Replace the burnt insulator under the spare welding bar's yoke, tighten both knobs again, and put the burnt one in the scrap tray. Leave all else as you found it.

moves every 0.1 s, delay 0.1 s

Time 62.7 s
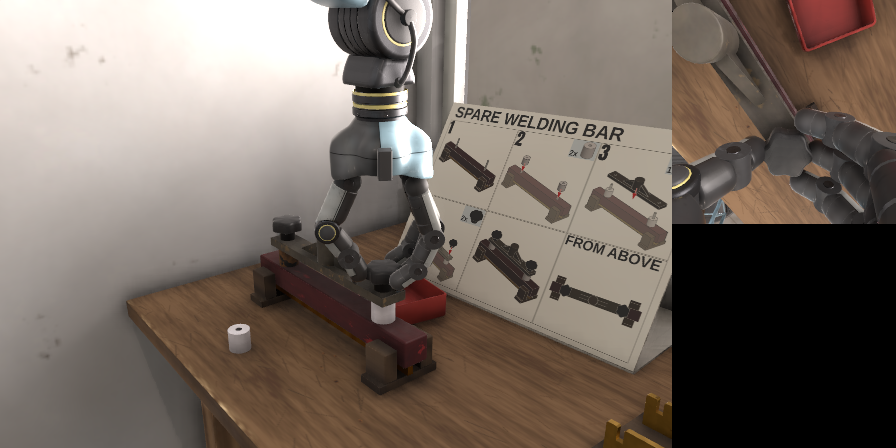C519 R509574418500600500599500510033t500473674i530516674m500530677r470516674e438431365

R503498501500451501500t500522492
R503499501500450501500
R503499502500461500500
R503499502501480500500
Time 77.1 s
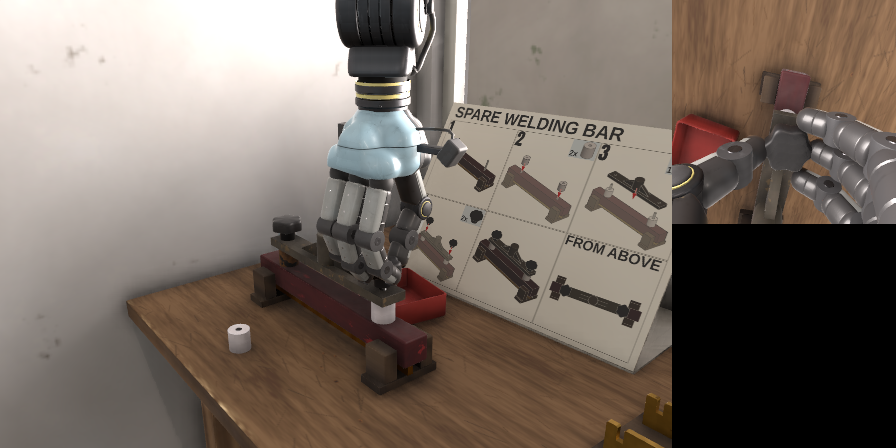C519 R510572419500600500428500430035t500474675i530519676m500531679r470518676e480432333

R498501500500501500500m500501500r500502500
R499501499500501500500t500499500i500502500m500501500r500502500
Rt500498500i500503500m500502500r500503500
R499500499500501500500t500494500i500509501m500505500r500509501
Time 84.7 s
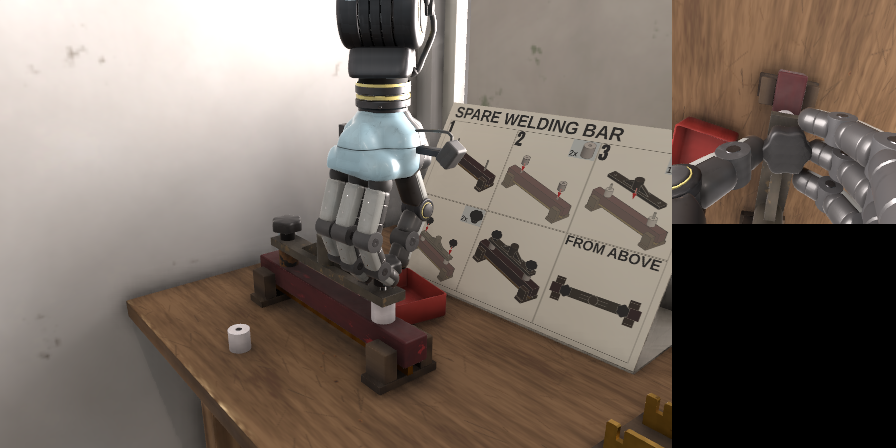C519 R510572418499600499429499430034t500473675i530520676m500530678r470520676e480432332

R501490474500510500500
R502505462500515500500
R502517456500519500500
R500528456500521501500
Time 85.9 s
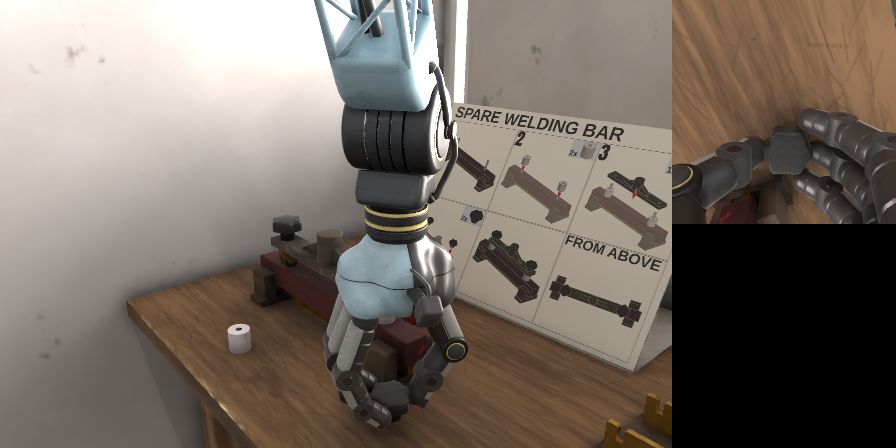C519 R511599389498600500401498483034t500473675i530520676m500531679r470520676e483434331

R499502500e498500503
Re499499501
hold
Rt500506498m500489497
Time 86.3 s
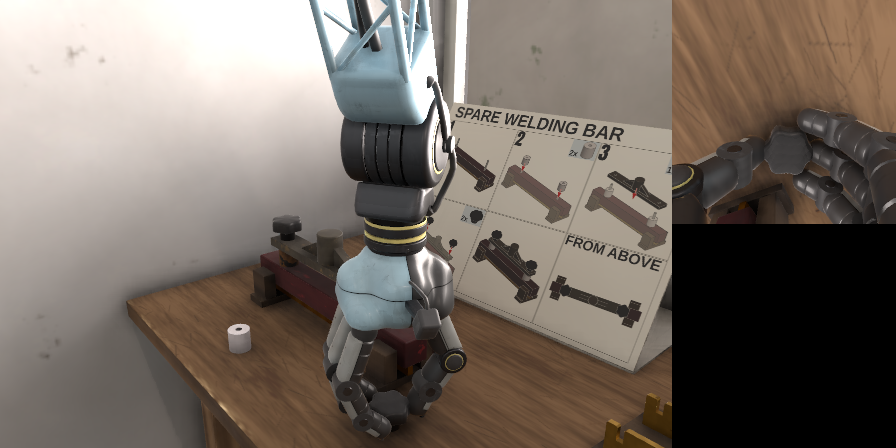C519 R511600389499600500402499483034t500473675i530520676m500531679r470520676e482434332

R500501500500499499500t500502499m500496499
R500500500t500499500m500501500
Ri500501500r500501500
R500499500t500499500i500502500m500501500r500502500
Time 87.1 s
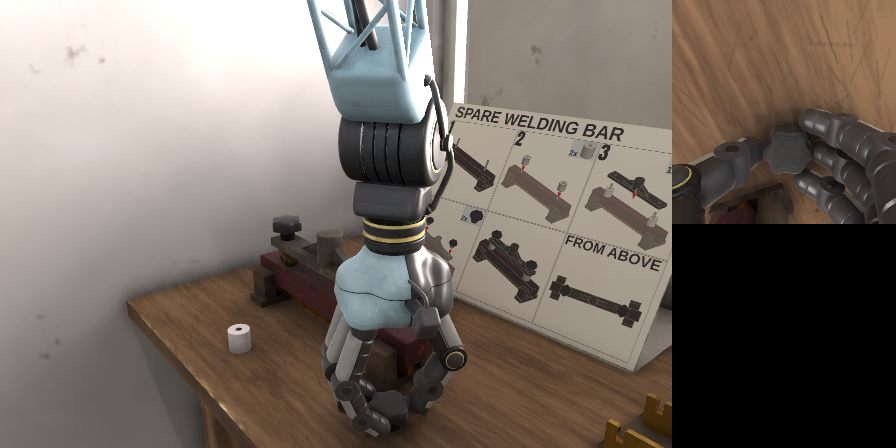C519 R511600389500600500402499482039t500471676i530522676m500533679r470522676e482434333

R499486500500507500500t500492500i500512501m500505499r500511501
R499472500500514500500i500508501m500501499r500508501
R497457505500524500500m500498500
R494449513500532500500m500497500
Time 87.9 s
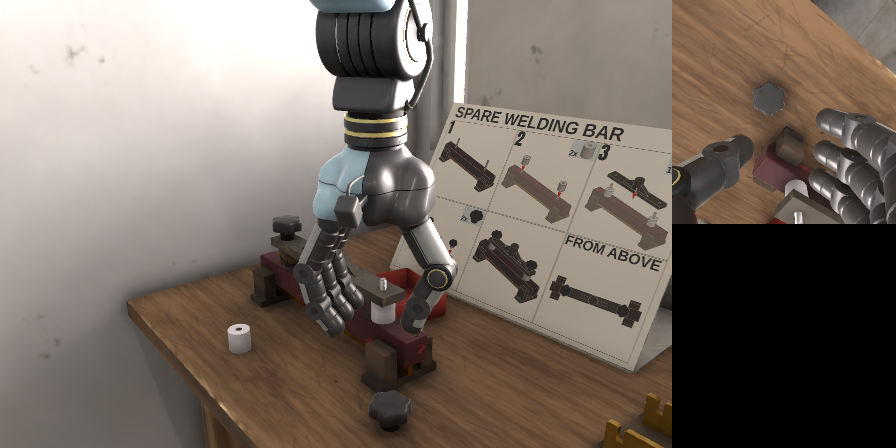C519 R505574400500600500413500550052t500461676i530536678m500537678r470536678e461418337

R480481548500544500500
R481485549500544500500
R480489549500543500500
R478491549500542500500
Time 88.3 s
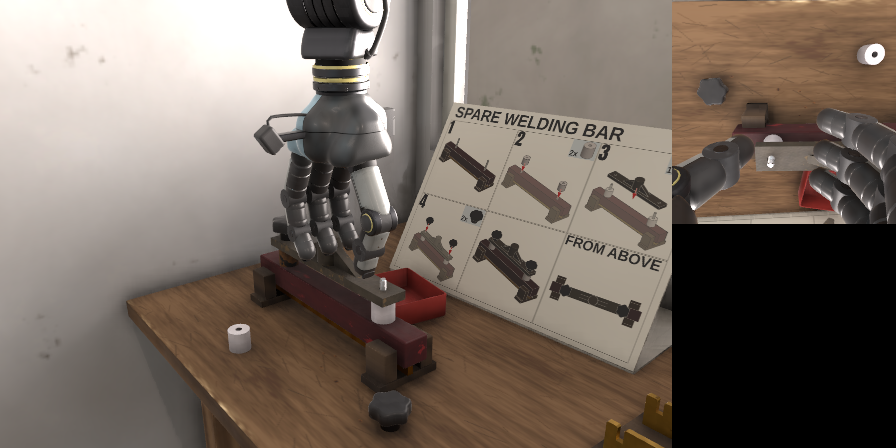C519 R498566418500600500454500589052t500461676i530536678m500537678r470536678e451419347

R477493549500541500500
R477495549500541500500
R479497549500541500500
R480497550500541500500
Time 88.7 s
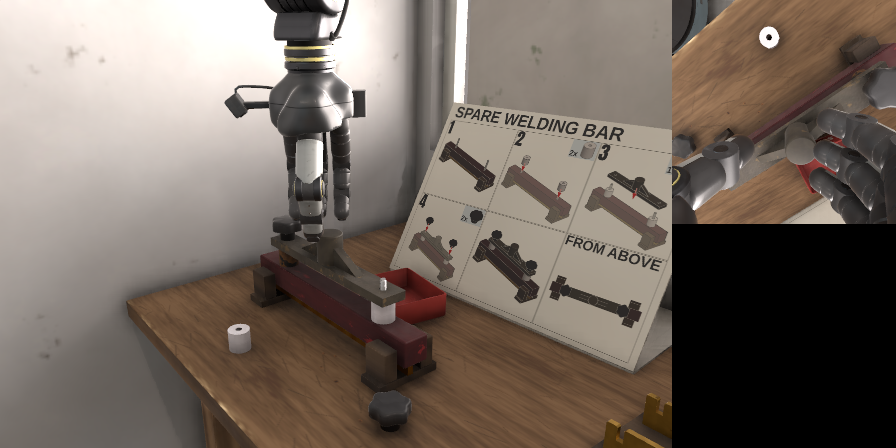C519 R489563439500600500513500599052t500461676i530537678m500537678r470536678e438425361

R480499548501538499500
R481503544501533499500
R486512532501527500500
R493523517501522500500
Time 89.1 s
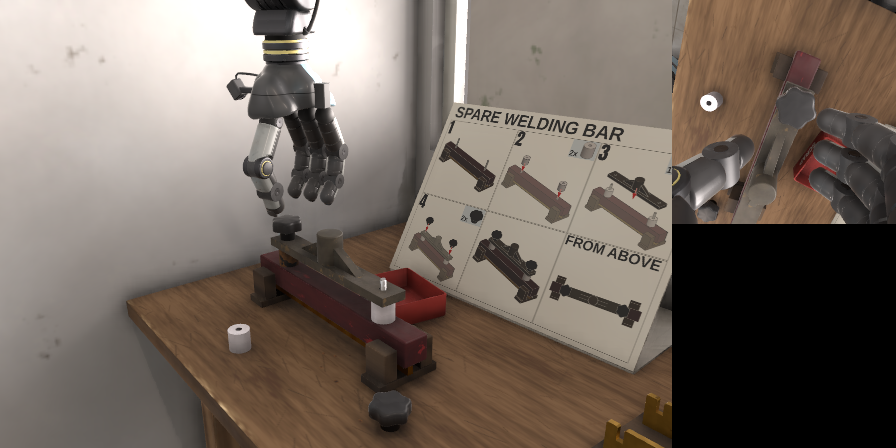C519 R480563461500600500567500574052t500461676i530537678m500537678r470536678e427439376

R498527505501516500500
R498522500501509500500
R499513499
R500506499500501500500
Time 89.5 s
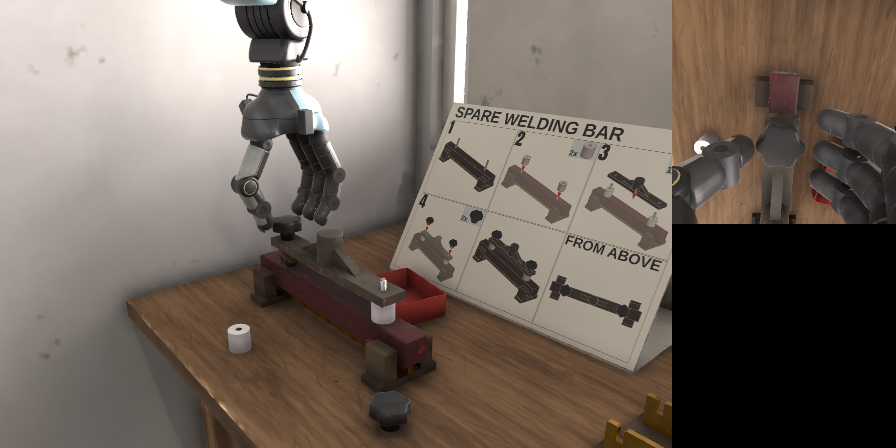C519 R479572463500600500581500559052t500461676i530537678m500537678r470536678e426444379

hold
hold
hold
R499500500500501500500t500503500i500497500m500497500r500497500
R499499500500502500500t500507500i500493500m500493500r500493500
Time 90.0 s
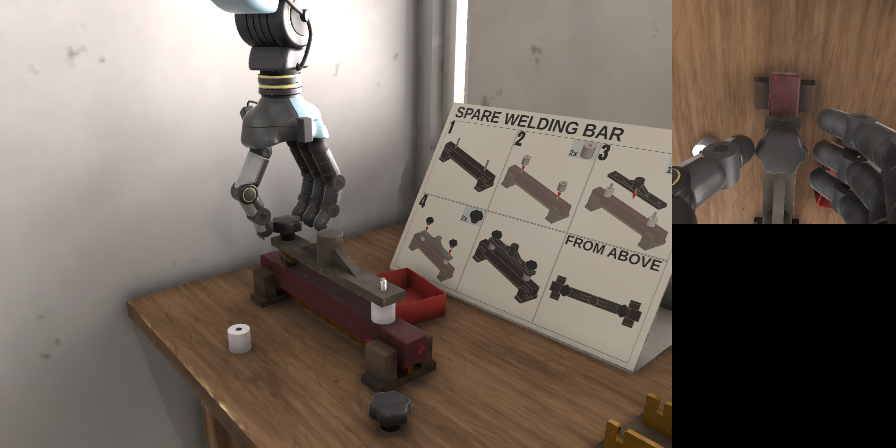C519 R479574463500600500581500558052t500461676i530537678m500537678r470536678e426445379

R499499500t500510500i500490500m500490500r500490500
R499500500t500512500i500489500m500489500r500489500
R499500500500499500500t500503500i500499500m500499500r500499500
R499500501500496500500t500510497i500497499m500497499r500497499
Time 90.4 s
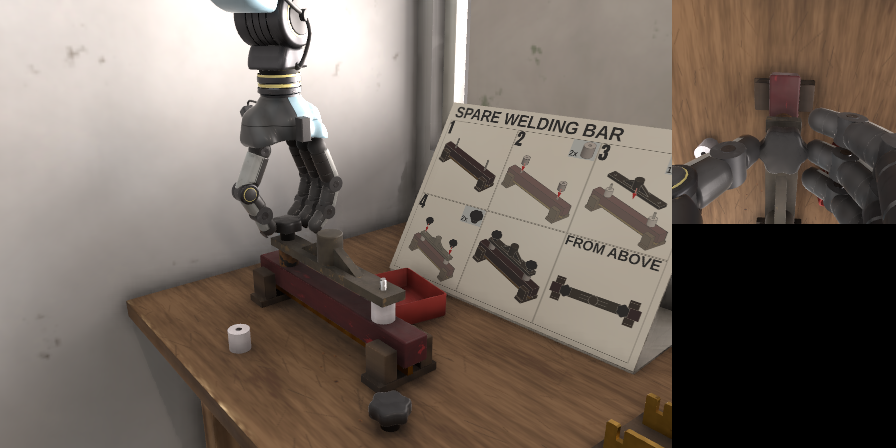C519 R478574463500600500582500557036t500469676i530528678m500528678r470527678e426445379

R499501501500480500500t500519492i500494497m500491496r500493497
R500501500501463500500t500525489i500489496m500486495r500489496
R502499500501454500500t500523491
R503498502500451500500t500524491i500492498m500482495r500493498
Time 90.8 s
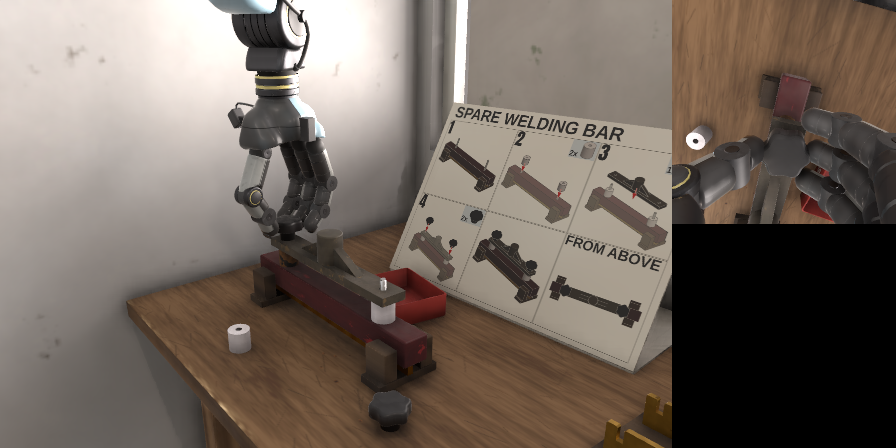C519 R477574463500600500557500582034t500473674i530519675m500530677r470519675e430443377

R502498503500450500500
R502498503501450500500i500497500r500497500
R502498503501451500500
R501498504500451500500
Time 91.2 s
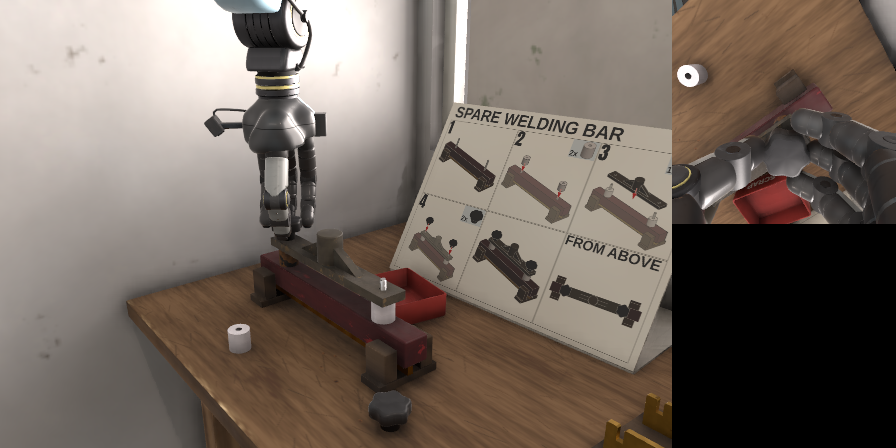C519 R478574462500600500489500599033t500473674i530514674m500529677r470514674e438442374

R500498505500456500500m500481495
R500498505500474500500
hold
hold
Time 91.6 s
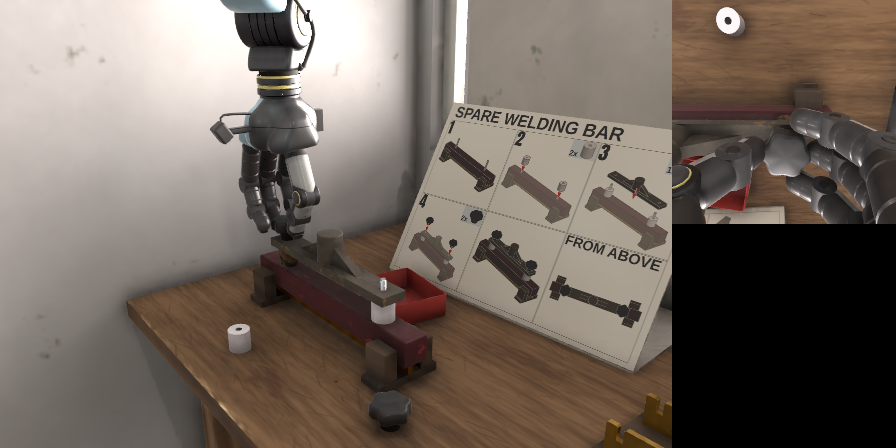C519 R478574462499600499444500583033t500473674i530514674m500530678r470513674e442443372

R500500500500500500500
hold
Rt500524491i500498500m500479495r500498500
R499500502t500524491m500477494r500497499
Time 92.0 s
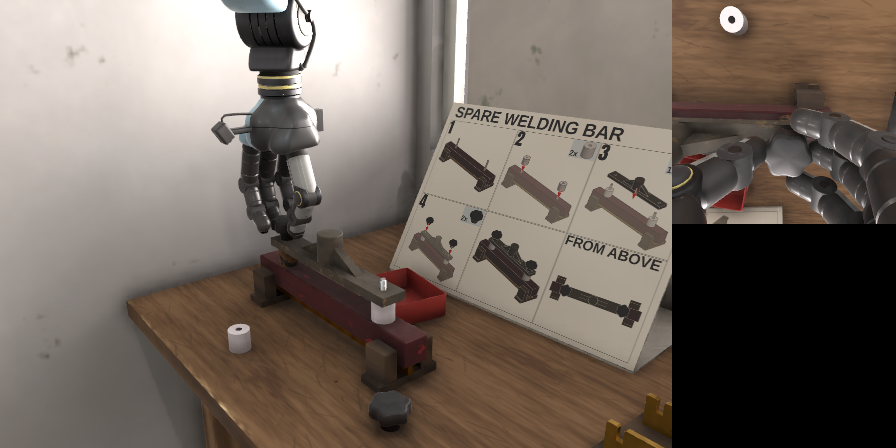C519 R478574462499600500443500582033t500474674i530514674m500531678r470513674e443442372

hold
R500500500500500500500
hold
hold
hold
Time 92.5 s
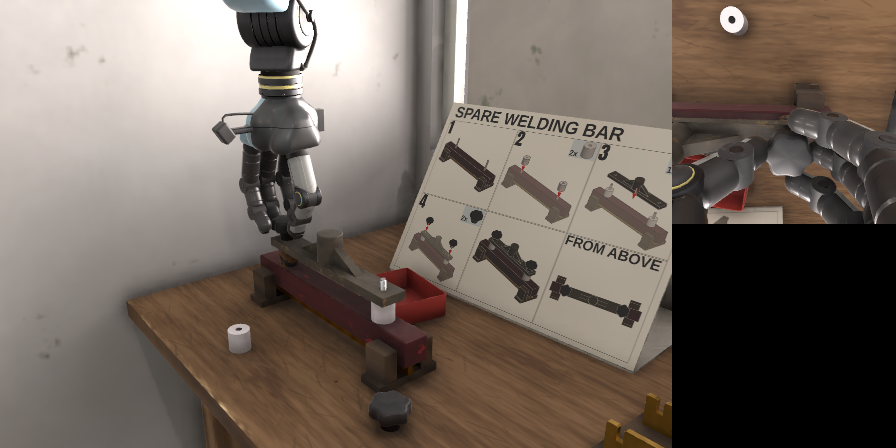C519 R478574462499600500444499583033t500475675i530512674m500532678r470512674e443442371

R500500500500500500500m500475493
hold
hold
hold
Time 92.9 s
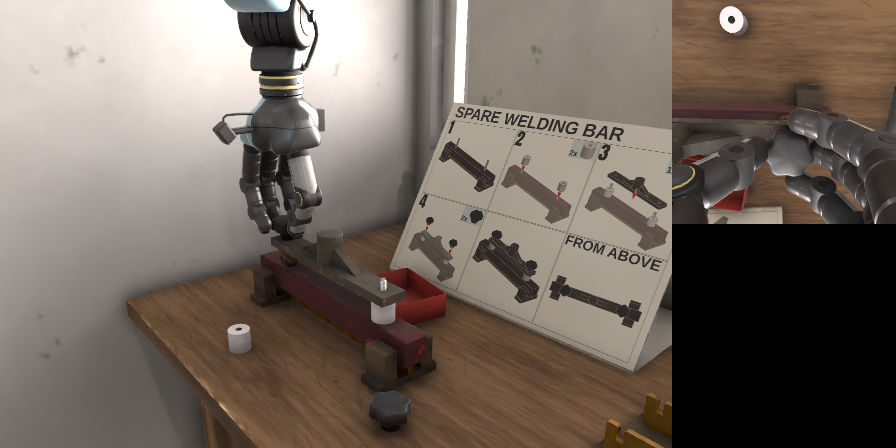C519 R478574462498600501444499583033t500475675i530512674m500532679r470513674e443442371

hold
R499499504499499499500t500511496m500487497r500499499
R498499507t500499500m500499500r500499500
R498498507i500501500m500501500r500501500
R499498505501500499500
R499499502t500503499i500502500m500503500r500503500
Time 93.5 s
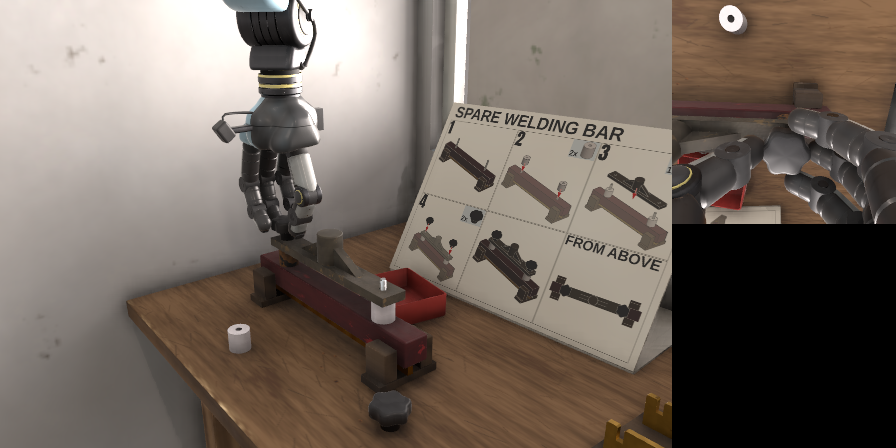C519 R478574463499600500443500582038t500470676i530512674m500531679r470512674e443443372

Rt500503499i500502500
Rt500500499i500506501m500505500r500506501
R498499502t500495499i500516503m500507500r500516503
R494499499t500491499i500519503m500508499r500519503
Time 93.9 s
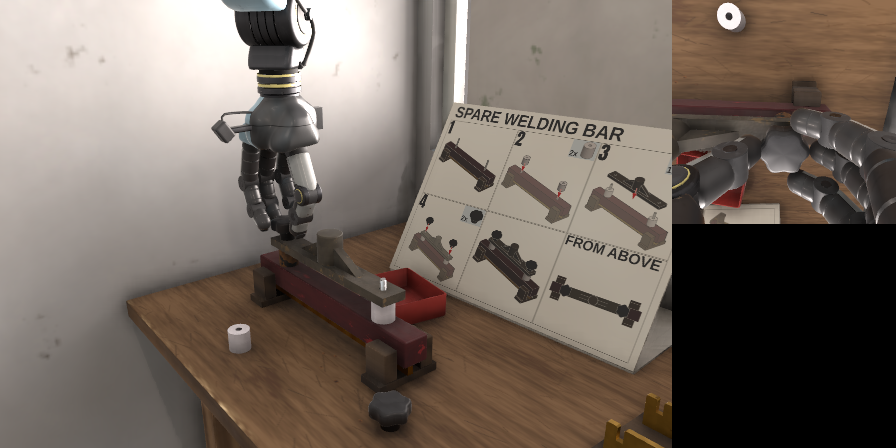C519 R478574463500600500443499582042t500469676i530515674m500534679r470515674e442442372

R490499497t500491500i500517503m500504500r500516503
R493499503t500492500m500501500
R500499513500501500500t500498500i500505501m500498500r500505501
R510500521499504500500t500501500
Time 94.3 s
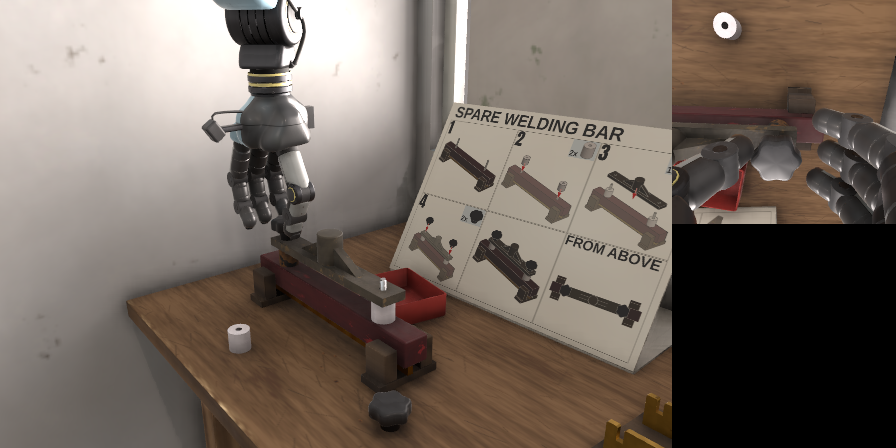C519 R475573464500600501443499582059t500458676i530534678m500540678r470534678e441443373

R515500526500508500500t500505500i500502500m500497499
R509501529500509500500t500508500m500497500
R498502529500510500500t500509500
R486501524501510500500t500509499
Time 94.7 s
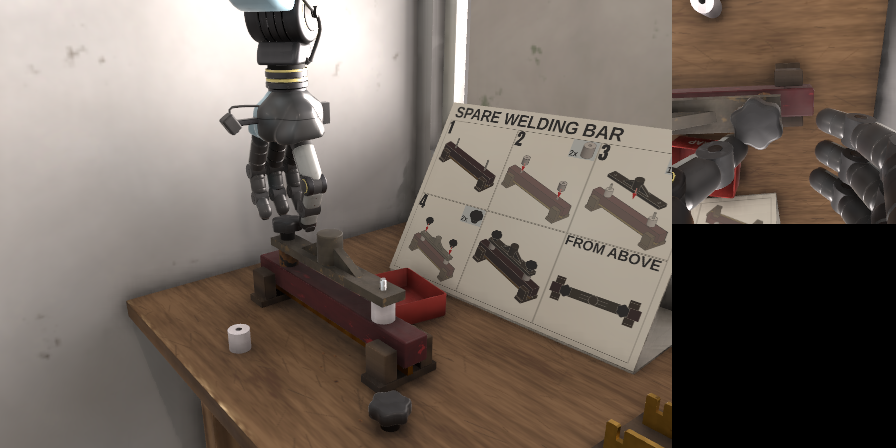C519 R480573474500600499452500588057t500457676i530536678m500537678r470536678e441454379

R478500516501510500500t500508499
R474500503500510500500t500506499
R475500491500511500500
R482500481501511500500t500499501
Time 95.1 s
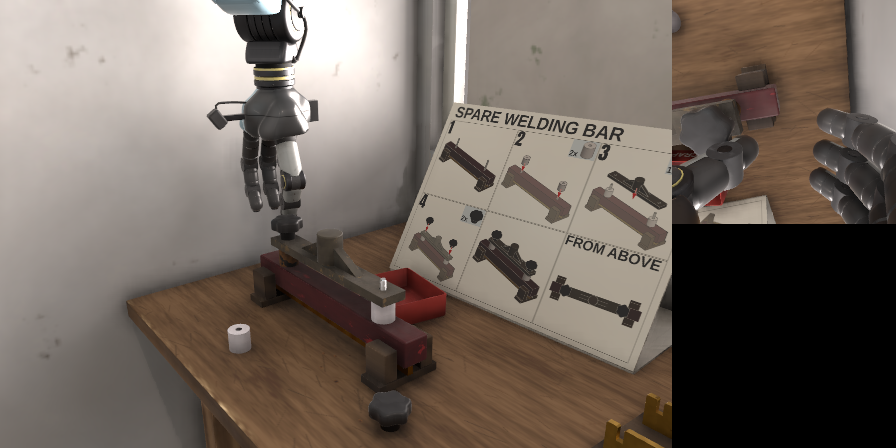C519 R473573480500600500463500593047t500466675i530537678m500537678r470536678e437456381

R491501474501511500500t500496501
R505501473500510500500t500494501
R517499477499510500500t500494501
R529499484499510500500t500492501
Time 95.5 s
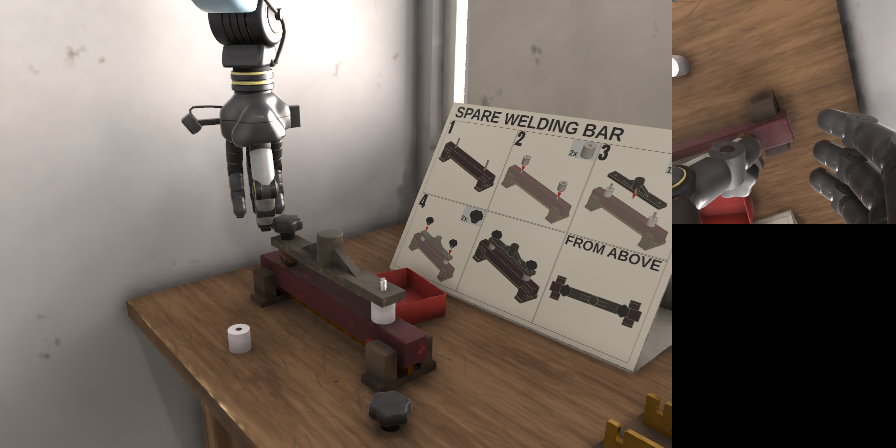C519 R469573470500600501479499598046t500467675i530537678m500537678r470536678e434444376

R538498494500510500500t500492501
R544498507500509499500t500495501
R535499519500509500500t500503500
R515500525500509500500t500505499
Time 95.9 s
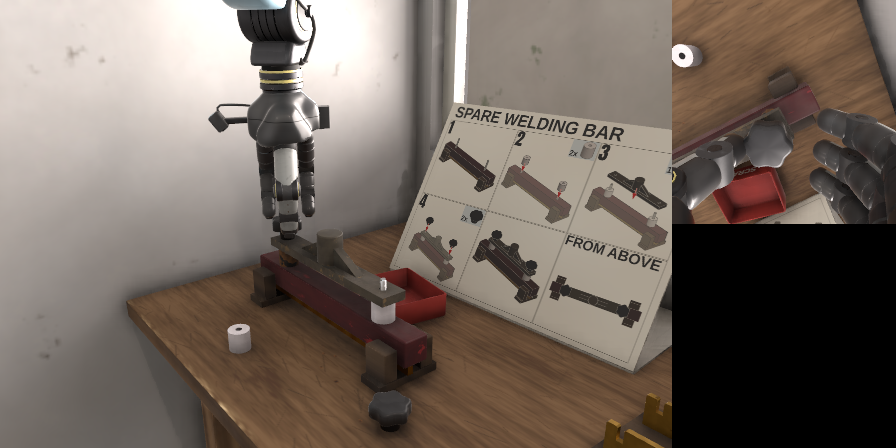C519 R483573468500600500495500600058t500455677i530537678m500537678r470536678e440450377

R503499527501509500500t500506499
R491500524501509500500t500507499
R480500519500509500500t500507499
R472500508500510500500t500505499
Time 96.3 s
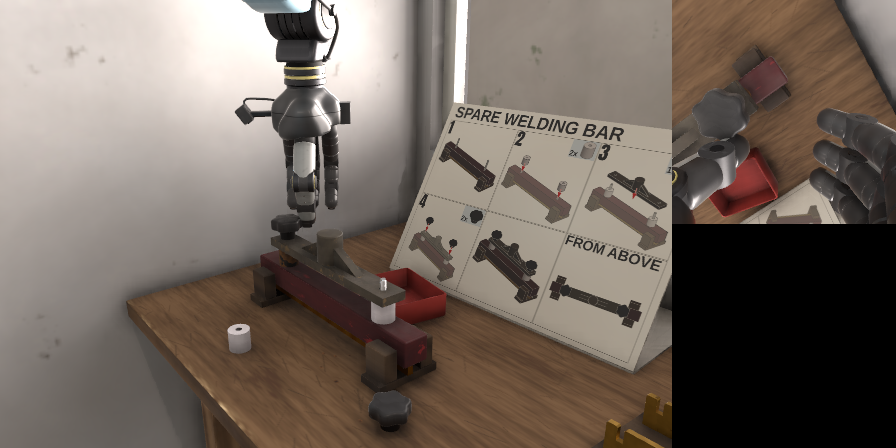C519 R486573477499600500507500600054t500459676i530537678m500537678r470536678e440458381

R471501497500511499500
R478500486501511499500t500498501
R489500477500510500500t500496501
R501499472500510500500t500495501
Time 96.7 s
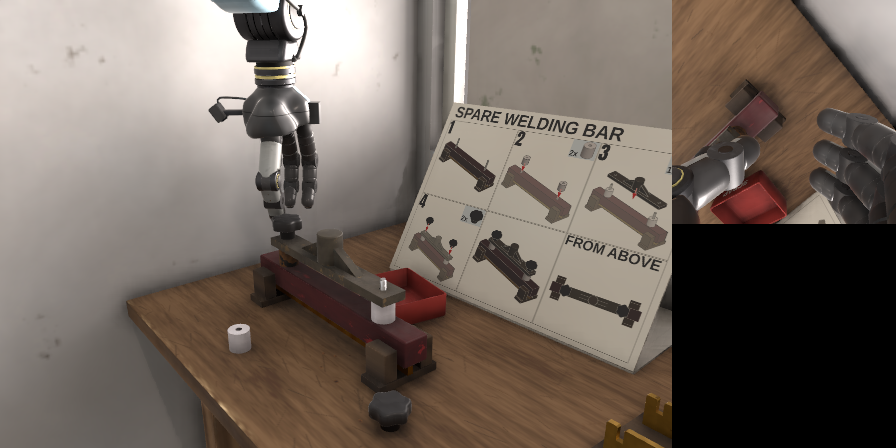C519 R475573478500600500521500598046t500467675i530537678m500537678r470536678e433454382

R513499471500510500500t500493501
R525499475500510500500t500492502
R537499482499510500500t500493501
R540500496500509500500
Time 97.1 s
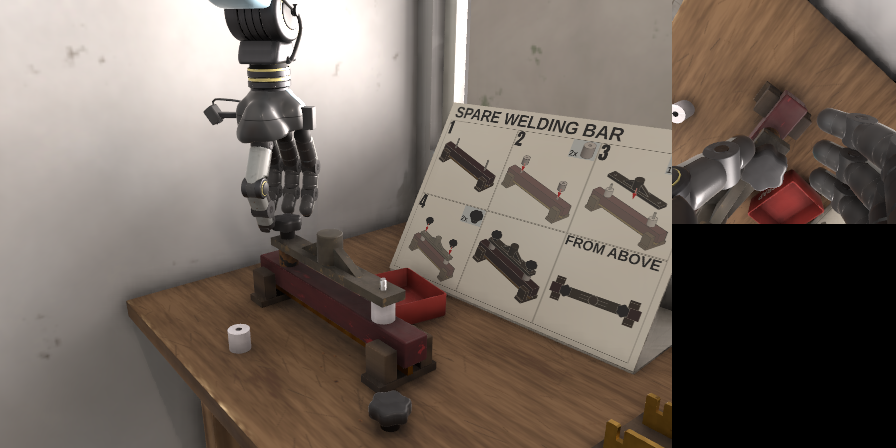C519 R476572468500600501535499594054t500459676i530537678m500537678r470536678e432445377

R532501510500509500500t500504500
R519500519500509500500t500506499
R508499525500509500500t500507499
R494500527500510500500t500508499
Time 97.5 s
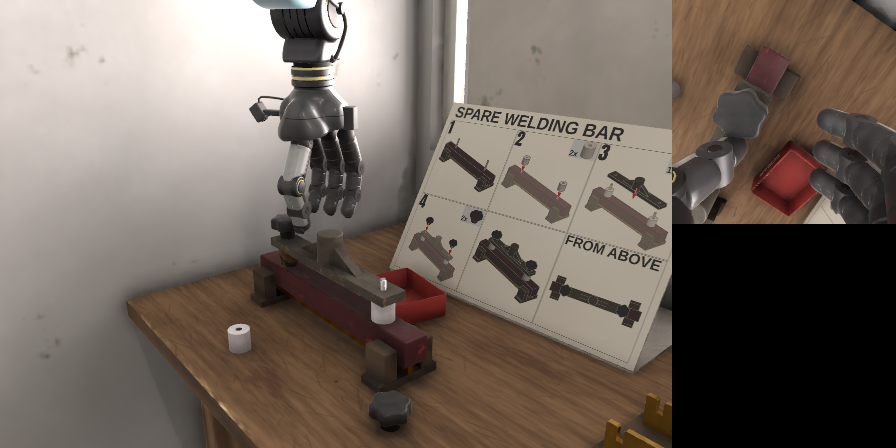C519 R490572469500600500548500588058t500455677i530537678m500537678r470536678e439452379

R481501525501510500500t500507499
R473502514501510499500
R472501502500511499500
R477499489500511500500t500496501
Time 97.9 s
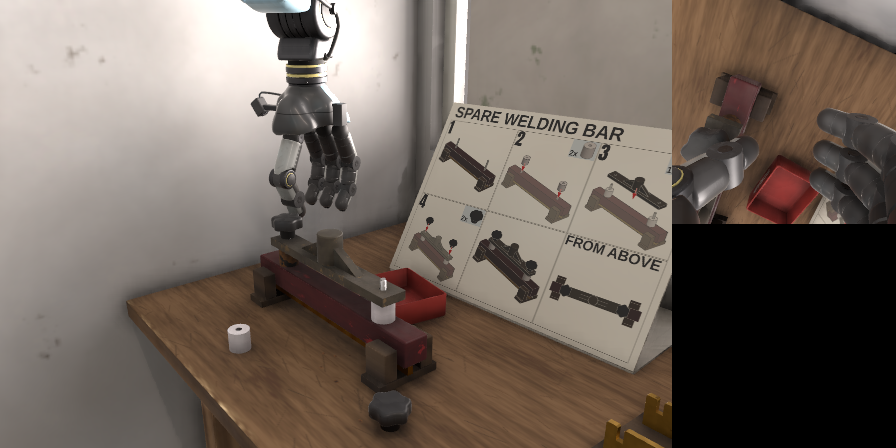C519 R485572478500600500559500581047t500466675i530537678m500537678r470536678e436459383

R483500479500510500500t500495501
R495500471500510500500t500495501
R505499468500510500500t500495501
R518499471500510500500
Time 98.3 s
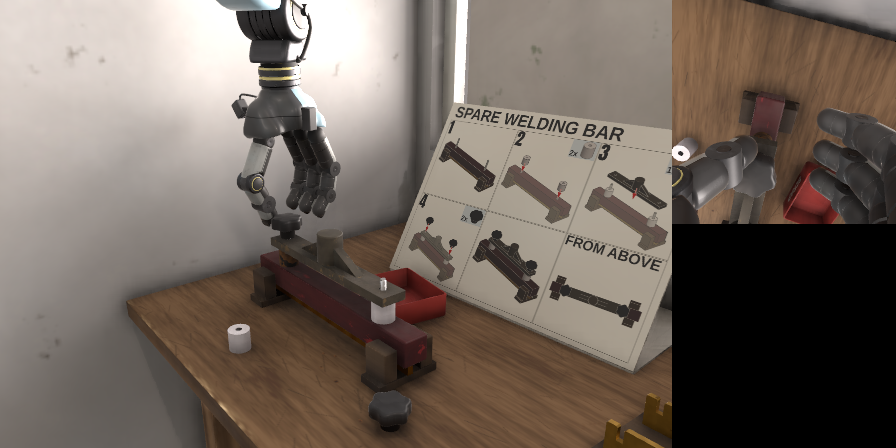C519 R478572470500600501572500569051t500462676i530537678m500537678r470536678e429447379

R527498479500510500500
R531499491499509500500
R530501503499509500500t500505499
R525501514500510500500t500507499
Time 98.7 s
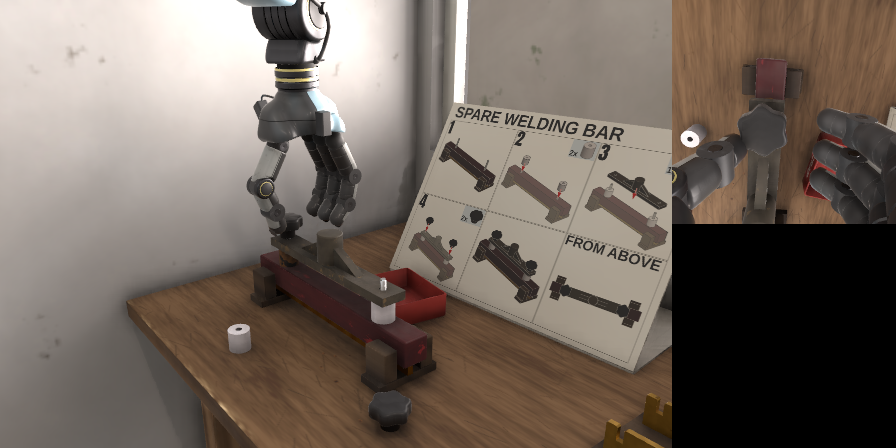C519 R486572462500600500580500559059t500454677i530537678m500537678r470536678e432445377

R516501524501510500500t500512499
R500501530501511499500t500513498
R485501530500511500500t500509499
R477501520500511500500
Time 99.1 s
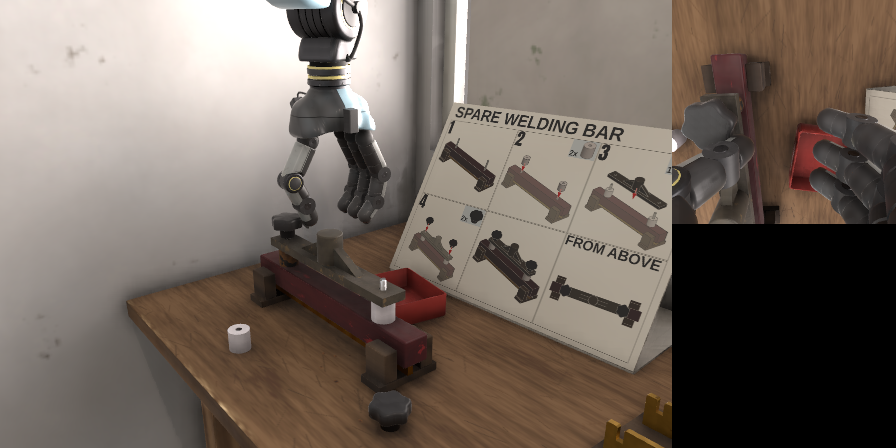C519 R493572470500600500589500546046t500467675i530537678m500537678r470536678e436457382

R475501508501511499500t500497501
R476501494501511499500t500494501
R478500484500513500500t500492502
R484500477500526500500t500491502
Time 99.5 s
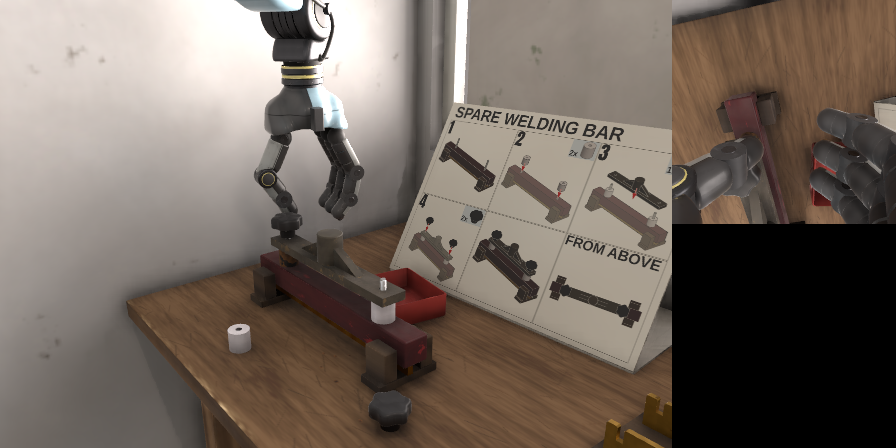C519 R484572473500600500594500534044t500469674i530537678m500537678r470536678e430455383

R486500475500540500500t500492502
R490499482500546500500t500494501
R495498492499547500500t500498500
R499500497499547500500t500500499e479507508
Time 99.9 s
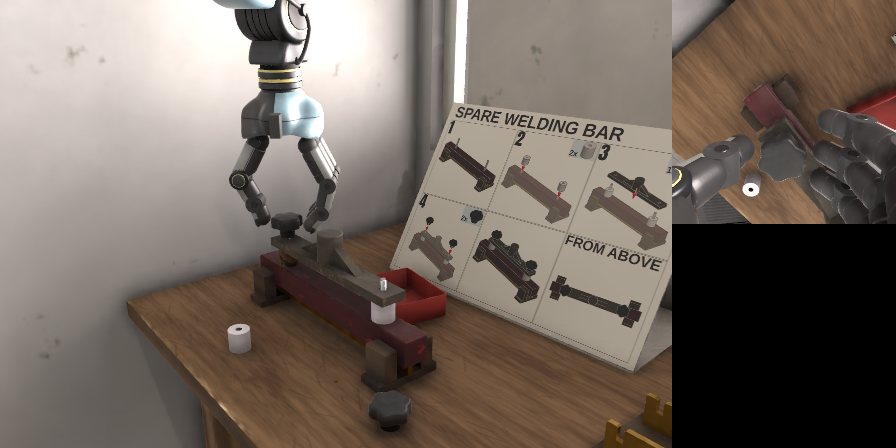C519 R478572464500600501597500476053t500460677i530537678m500537678r470536678e419446382

R499501499499546500500t500502499
R499500499500546500500
R500500499500534500500
R500500499500516500500
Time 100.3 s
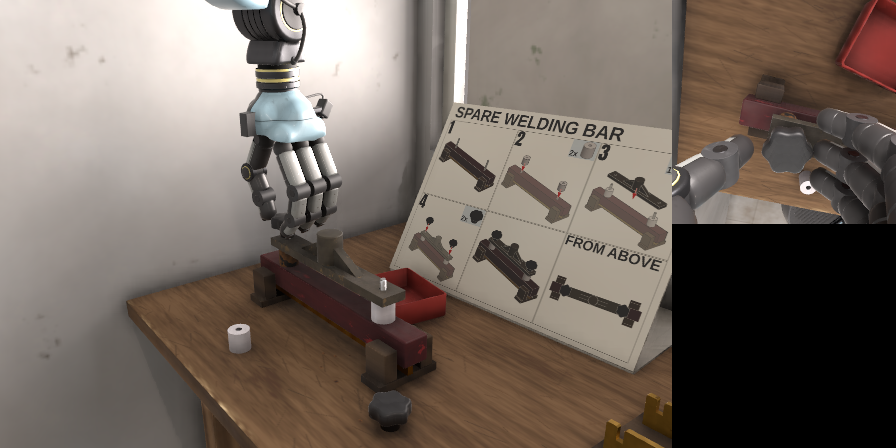C519 R478572463500600500561500421052t500461676i530537678m500537678r470536678e412449385

hold
hold
R501501499500486499500t500502500i500498500m500497500r500498500
R501502499500476499500t500505500i500495500m500494500r500495500
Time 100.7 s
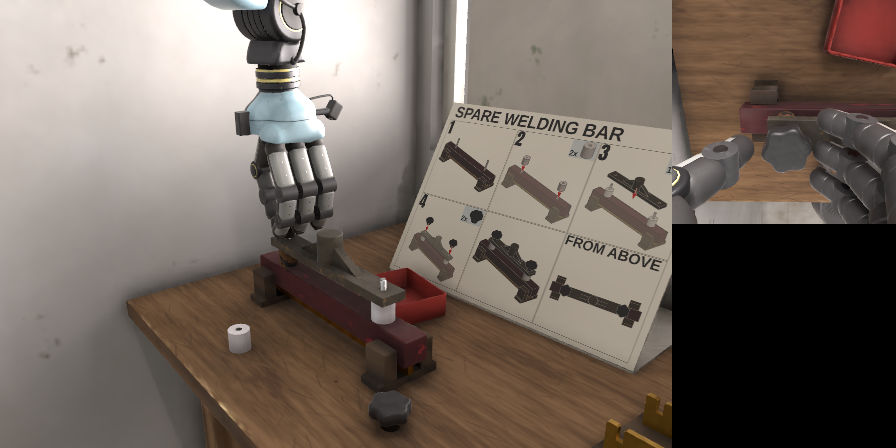C519 R478572463500600500556500417052t500461676i530537678m500536678r470536678e412449384

R500502498500481500500t500508500i500491500m500491500r500491500
R500502498t500511500i500489500m500495500r500490500
R499502499500498500500t500504500i500495500m500495500r500495500
R500501500500496500500t500505500i500496500m500499500r500496500
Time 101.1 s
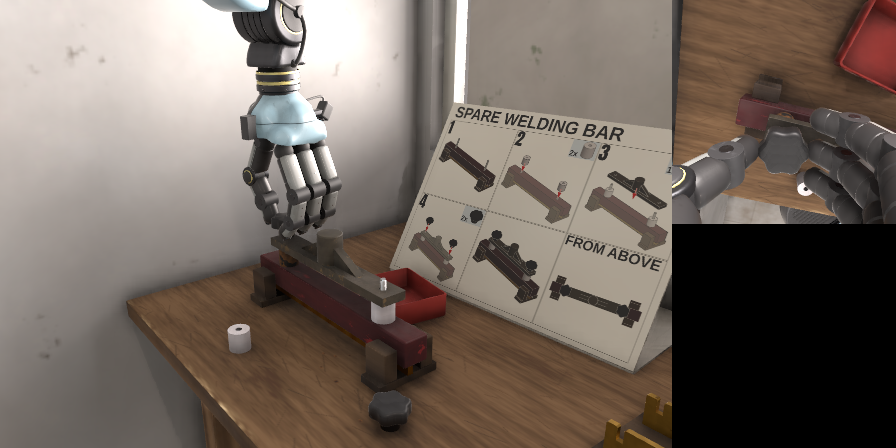C519 R478573463501600500573500432037t500469676i530527678m500529678r470527678e414448384

R500500500500481500500t500502499i500500499m500497499r500500499
R500500499500464500500t500507498i500498499m500494498r500498499
R500500499500455500500t500510497i500496499m500492498r500496499
R500499500500453500500
